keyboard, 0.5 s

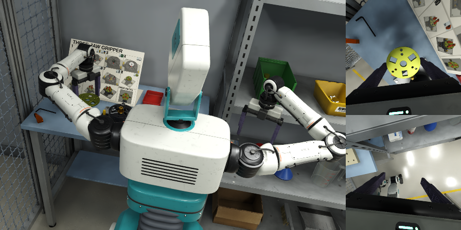R 448 787 997, 0 100 0, 88 0 -47, 128. L -325 869 1287, -1 100 1, 60 0 80, 118. Base. Camera 969, 7 58 81, 99 -12 0

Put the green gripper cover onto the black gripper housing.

L> d93 r40 s23 x10
